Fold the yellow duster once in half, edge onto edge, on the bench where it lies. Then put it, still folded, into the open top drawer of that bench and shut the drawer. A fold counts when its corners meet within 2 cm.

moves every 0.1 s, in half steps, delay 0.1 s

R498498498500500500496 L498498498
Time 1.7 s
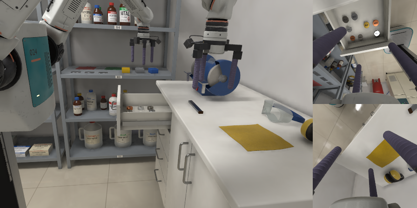C519 R543541409500600500484500599116e459449364 L481546551500600500515500401116e433443474

R500502498500498500500
R504506496500494500487
R514514497500486500500
R522524497500478500487
R528534497500472500500
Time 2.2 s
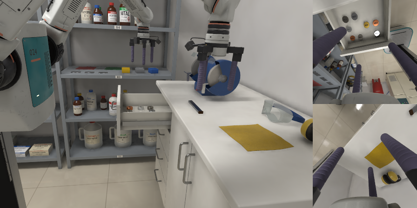C519 R545543409500600500477500597098e461451364 L481546551500600500515500401116e433443474

R532538498502468498487
R532538500502466498500
R532536498500466500488
R532538498500466500500 L496496498
R534540500500466498494
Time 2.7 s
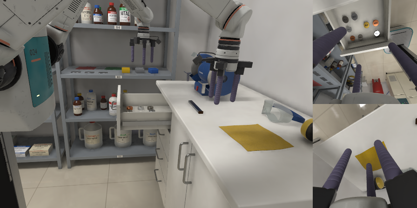C519 R556555409499600500445500583066e473463363 L481546551500600500515500401116e433443474

R532542500500472498500
R530544497502480498500
R528548497502486498500
R526554497
R524554499
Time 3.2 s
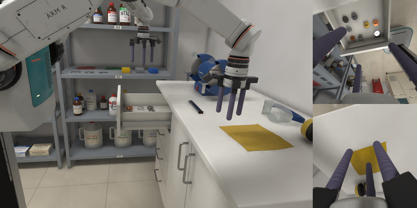C519 R564567409500600500431499572061e480472363 L481546551500600500515500401116e433443474

R522550499
R516538497
R508524496
R504510498
hold
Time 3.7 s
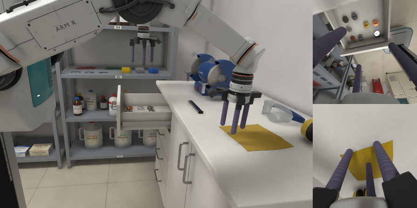C519 R569579409500600500431500572061e486482365 L481546551500600500515500401116e433443474

hold
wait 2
R496498498
R494496496
hold
hold
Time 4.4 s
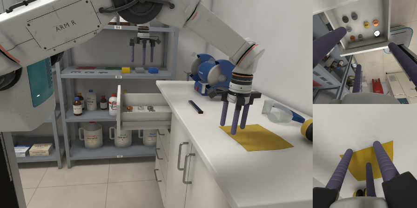C519 R569578408500600500431500572061e485482365 L481546551500600500515500401116e433443474

hold
R498500498
R500504496
R500506494
R500508494
R500508496500498500500
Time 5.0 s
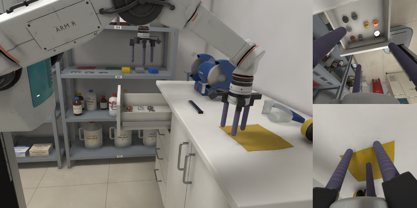C519 R569580408500600500431500572061e486482365 L481546551500600500515500401116e433443474

R502508496
R502506496500500500500
R500508494
R500508494
R498510496
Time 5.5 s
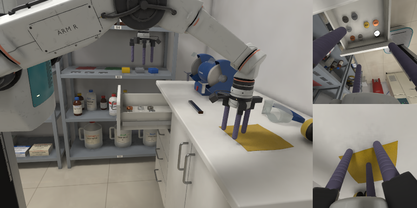C519 R570583407500600500430500572061e487485365 L481546551500600500515500401116e433443474

R498510498
R498508498
R498508498
R498508498
R496510498
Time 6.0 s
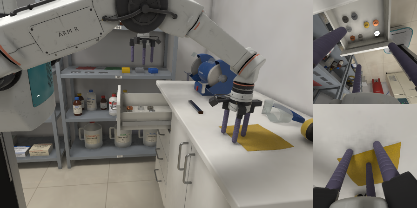C519 R570586407500600500430500572061e488486366 L481546551500600500515500401116e433443474

R498498498
hold
hold
R496498498
hold
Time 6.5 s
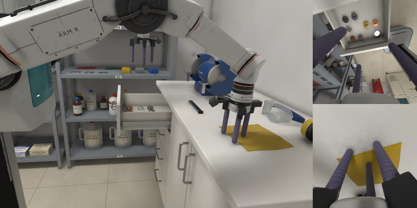C519 R570586407500600500430500572061e488486366 L481546551500600500515500401116e433443474

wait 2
R498500498
R498502498500500500492
R500502498
R504502498500500500485
R504502498
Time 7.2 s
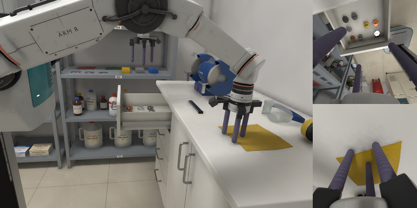C519 R571586407500600500430500572053e488487366 L481546551500600500515500401116e433443474

R504502498500500502490
R504504500500500502490
R504504500500500500494
R506506500
R506506500500500500492
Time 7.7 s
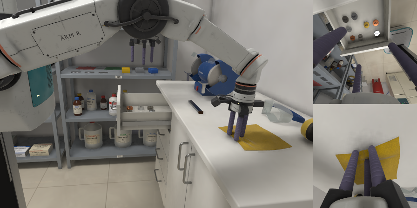C519 R573586408500600500431500572030e489490367 L481546551500600500515500401116e433443474

R504504500
R504506498500500502492
R506506498
R504506498500500502493
R504506500500500500493
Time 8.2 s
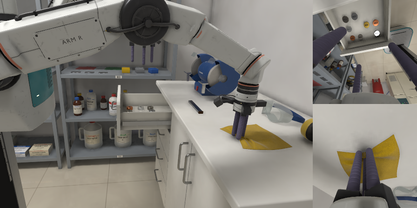C519 R575586408500600500431500572014e490493368 L481546551500600500515500401116e433443474

R504506500
R504504498
hold
hold
hold
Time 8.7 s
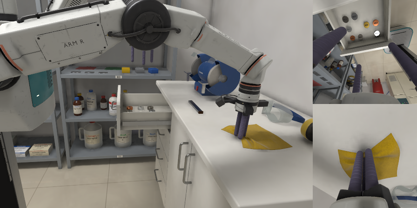C519 R577586409500600500430500572009e490495369 L481546551500600500515500401116e433443474

R492502496
R486500495
R470498491500500502495
R455494486
R443494481
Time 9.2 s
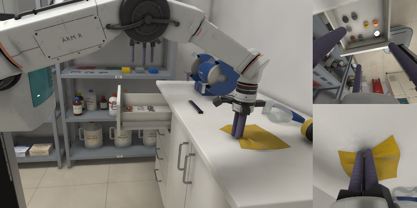C519 R573586408500600500431500572009e489491367 L481546551500600500515500401116e433443474

R437496481
R435496481
R437496481
R437498483
R437498483
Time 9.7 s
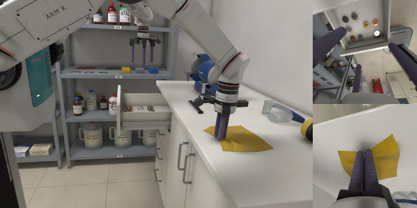C519 R556585403500600500431500572009e481473362 L481546551500600500515500401116e433443474

R437496481
R439496483
R457488488
R478478493
R504468500
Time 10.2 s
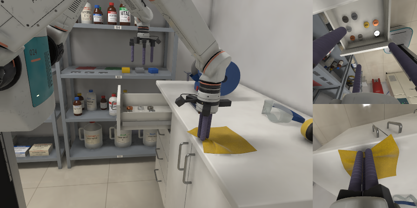C519 R542583400500600500431500572009e474462358 L481546551500600500515500401116e433443474

R524462505
R538464508
R548472510
R551486512
R551498512
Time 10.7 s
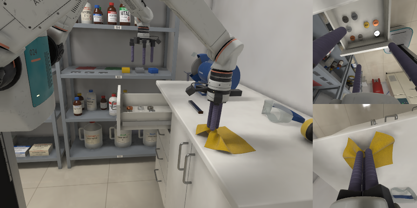C519 R552575403499600500431499572009e476466360 L481546551500600500515500401116e433443474

R548510510
R542518508
R532526505
R522528505
R512522503
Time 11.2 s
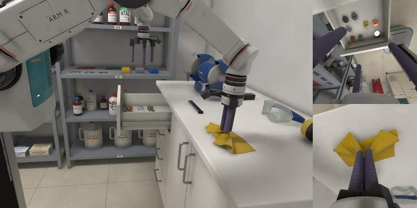C519 R563581405499600500431499572009e483477364 L481546551500600500515500401116e433443474

R506512498
R502504498
hold
hold
R500498498
R502498498500500500517
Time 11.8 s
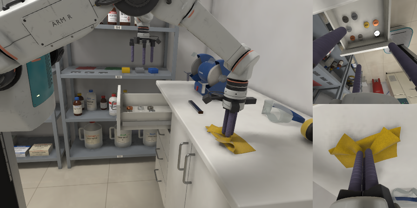C519 R564583406499600500431500572009e484479364 L481546551500600500515500401116e433443474

hold
hold
hold
R496498498500500498500
R494496498502500492500
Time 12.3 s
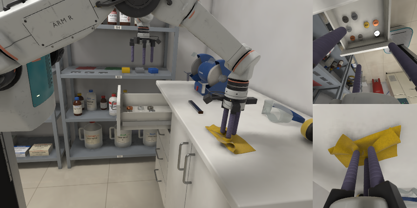C519 R565583406499600500431500572026e484479364 L481546551500600500515500401116e433443474

R494494498505500484516
R492490496507500476500
R488492495507500472500e469450489
R488500495505502478500e480470493
R492508496502500490504e494494500
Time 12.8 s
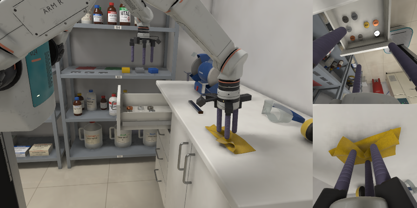C519 R563582406516599504431508572042e478468362 L481546551500600500515500401116e433443474

R506508498e508512504
R518506503500500500507e516522505
R526502505
R530498507500500500507
R532496507
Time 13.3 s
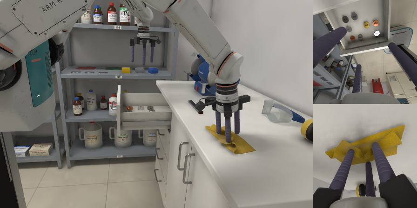C519 R567584406520598505432511572058e480471363 L481546551500600500515500401116e433443474

R532496507502500498506
R532498505
R532498505500500500507
R532498507
R534496508500500498506
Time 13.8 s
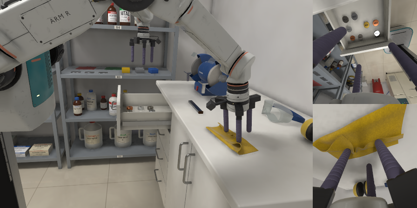C519 R577584409520598505432510572073e484480365 L481546551500600500515500401116e433443474

R534496508
R532492505
R530484505
R528472505
R520458503
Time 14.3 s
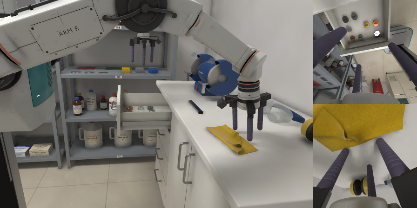C519 R585582411520598505432511572079e488487367 L481546551500600500515500401116e433443474

R510448500
R504452500
R500464498
R500480498
hold
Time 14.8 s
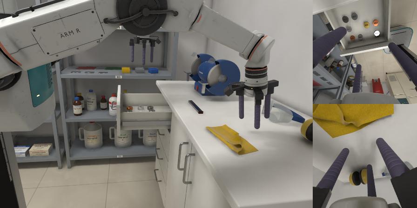C519 R589571412521598505432511572079e487487368 L481546551500600500515500401116e433443474

hold
hold
R486500491494500500500
R473502483486502497500
R457506474478502493500
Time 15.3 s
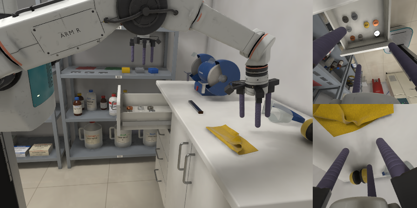C519 R588570411521598503432512572079e487487369 L481546551500600500515500401116e433443474

R444506465470504493500
R440508461466504492500
R444510461468504493500
R460518466476502495500
R477524473486502497500
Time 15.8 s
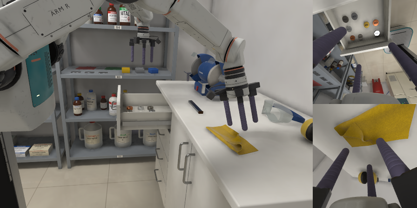C519 R575573403527594477436535568079e476472378 L481546551500600500515500401116e433443474

R493526478492502500500
R503522482
R509514480500500500500
R511504478
R511500478
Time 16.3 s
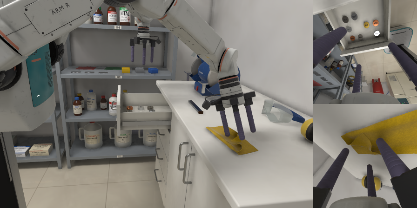C519 R573579397528591470437541566079e475474381 L481546551500600500515500401116e433443474

R513498479
R513498477
R513498477
R513498477
R513498477
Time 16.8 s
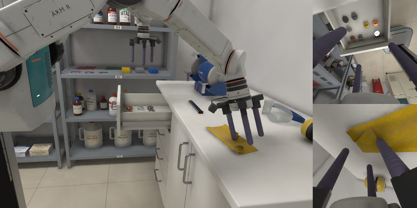C519 R577580392528591471437541566079e478475378 L481546551500600500515500401116e433443474

R513498477
R513498477
R515498477
R519498479
R519498479
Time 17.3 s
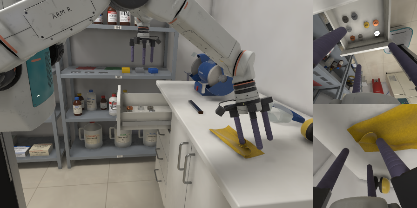C519 R582580386528591470437541566079e480477374 L481546551500600500515500401116e433443474

R521498479
R523496479
R525496479
R525492479
R525486479
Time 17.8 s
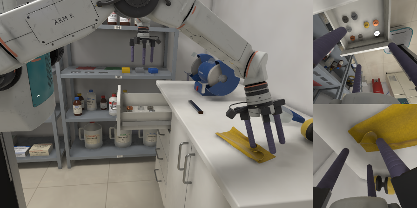C519 R588579380528591470437540566079e484482371 L481546551500600500515500401116e433443474

R521476481
R517464483
R513452485
R507448484
R503456488
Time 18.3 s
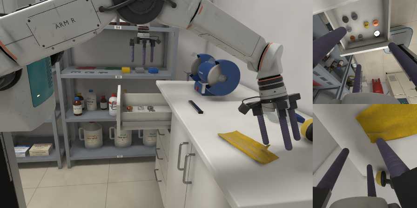C519 R595572376528591471437540566079e486483367 L481546551500600500515500401116e433443474

R502470492
hold
R498496496
hold
hold
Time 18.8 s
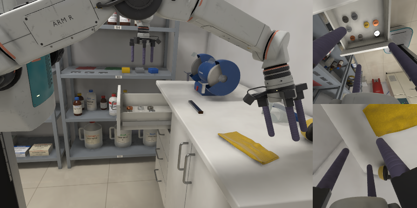C519 R595565374528591471437540566079e485482366 L481546551500600500515500401116e433443474

R486494493502500500500 L503498486500504500500
R473488485504502502500e495480478 L511500472502508500500
R451478472510504506500e486458461 L520500449504512498500
R434472461514506511500e474444451 L531500427504518498500
R420464454515506513500 L538500414504522498500
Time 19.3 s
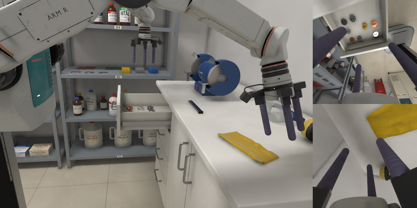C519 R590563371525593473437537568079e482474361 L484547546500600501510501400116e433443469

R412462452515506515500 L542504408504524500500
R410460452515508515500 L542504406504524500500e505508438
R408462452517508515500 L542504406504526498500e494502452
R408462452517508517500 L542506406504526498500e483494473
R410460452515506517500 L544504408504524498500e480490493
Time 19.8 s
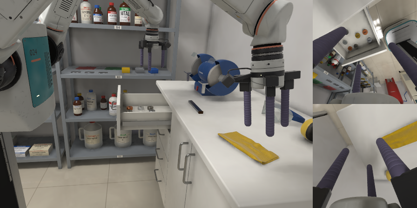C519 R567553359514598487438519576079e468455343 L495548520501600506487506401116e431443453

R416464456513506515500 L544506408504524498500e480488507
R426468462513506513500 L544504408504526498500e483490513
R445476473510504510500 L544504410504526498500e493494512
R465486482506504508500 L544504410504524498500e501498516
R484494493 L546508410502524498500e509502514
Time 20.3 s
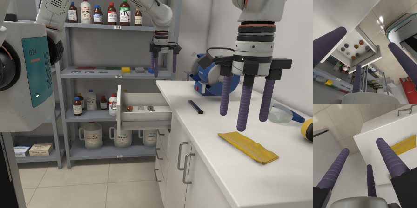C519 R546544348503600499441502581079e454447326 L508549494504599511463511408116e425440452

R494496500 L548508412502526498494e519508513
L552508416504526498500e530514505
L558508421504526498486e540520508
R498498500 L564510423504524498500e549526514
L567510427504524498493e554532511
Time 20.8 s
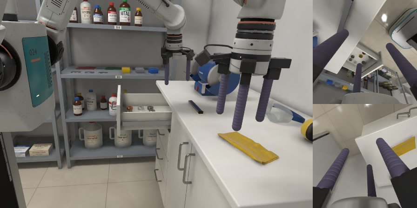C519 R544544347500600500442500581079e453447325 L523552470508599514442515420102e431442454

L569512427504526498500e556540497
L567512427504526498492e558544499
L567512427502524496500e558548495
R496496502 L567512427502524496493e559552489
L568512425504526498500e562560495
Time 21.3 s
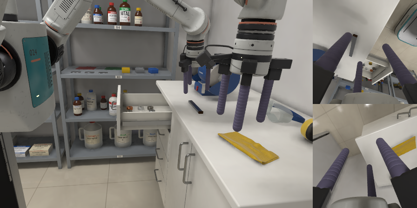C519 R545544347500600500442500581079e453447325 L542555449512598515425519437087e445453454

L567512427504526498494e562568493
L565516431504524496500e560576491
L561520435504522496500e559582489
L551526442502516498500e553582488
L538536450502510498500e545582484
